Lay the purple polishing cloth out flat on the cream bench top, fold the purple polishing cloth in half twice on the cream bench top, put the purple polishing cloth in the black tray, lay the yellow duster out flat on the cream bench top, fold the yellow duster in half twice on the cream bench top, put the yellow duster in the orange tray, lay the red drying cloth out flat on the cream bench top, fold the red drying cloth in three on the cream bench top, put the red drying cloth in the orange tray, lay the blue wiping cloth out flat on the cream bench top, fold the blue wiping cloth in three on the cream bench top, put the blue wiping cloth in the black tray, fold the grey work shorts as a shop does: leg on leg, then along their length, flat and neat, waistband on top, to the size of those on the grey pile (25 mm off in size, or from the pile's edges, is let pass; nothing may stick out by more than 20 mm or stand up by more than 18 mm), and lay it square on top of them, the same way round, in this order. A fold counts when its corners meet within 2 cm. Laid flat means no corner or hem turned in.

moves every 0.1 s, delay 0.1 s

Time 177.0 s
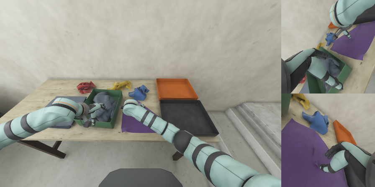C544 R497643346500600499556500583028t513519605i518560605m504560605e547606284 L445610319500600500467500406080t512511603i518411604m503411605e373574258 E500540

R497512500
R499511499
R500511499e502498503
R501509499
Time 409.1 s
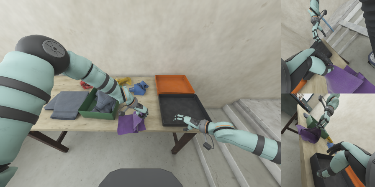C544 R557628316474593526434463565061t512502604i518577605m503576605e632570242 L502624326500600500400500503000t514465603i518454605m503455604e442523305 E500540

hold
hold
hold
R498499499 L499500498
hold
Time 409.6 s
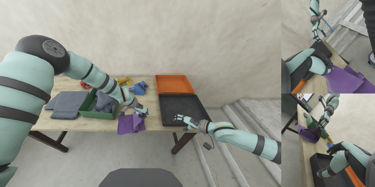C544 R557628316474593526434463565061t512502604i518577605m503576605e632570242 L502624326500600500400500503000t514465603i518454605m503455604e442523305 E500540

hold
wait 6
R493503498502500501500t500502500i500499500m500499500 L497501501500498500500
R486507497503501502500 L494501504500496500500
R478510497504502503500t501506500i500496500m500498500 L490501507500494500500
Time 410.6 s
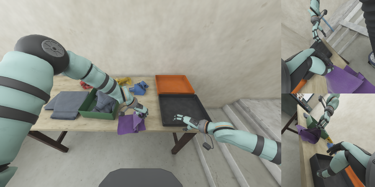C544 R556628316473592527434462565061t512503604i518576605m503576605e632573241 L501624326500600500400500502000t514465603i518454605m503455604e441523305 E500540

R472512496505503504500t500502500i500497500m500498500 L487501509500491499500
R470513496505503505500t500503500 L487502509500490499500
R470513496505503504500t500507500i500495500m500497500 L487502509500491500500
R471513495506503504500t500500501i500499500m500498500 L488502510501491500500
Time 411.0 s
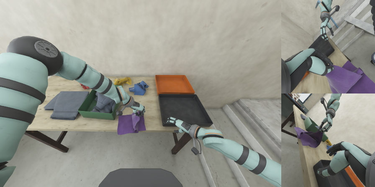C544 R545633315469589534439454565054t513507604i518573605m503574605e624593235 L497624330501600500401501490000t514465603i518454605m503455604e437524305 E500540

R471513494506503505500t500498500 L488502510501490500500
R470514494505503505500 L488502510500490500500
R469515494505503504500 L488502510500491500500
R471515496505503504500 L489502508500492500500
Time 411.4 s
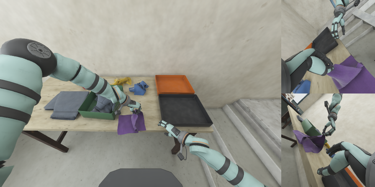C544 R532639313464583542446445563052t513507605i518572605m504572605e610610227 L492625335501600500403501475000t514465603i518454605m503455604e432525305 E500540

R473514497505503504500 L491501507500493500500
R477514499504502503500 L495501504500496500500
R482513503502502502500
R484513504502502501500
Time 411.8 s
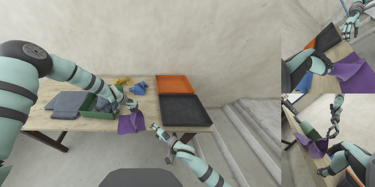C544 R520645313462578549452437561053t513506604i518572605m504572605e595620222 L488625338501600500406501466000t514465603i518454605m503455604e429526305 E500540

R484514504502502501500
R484514504502502501500
R485514504502501501500
R488512504501501501500
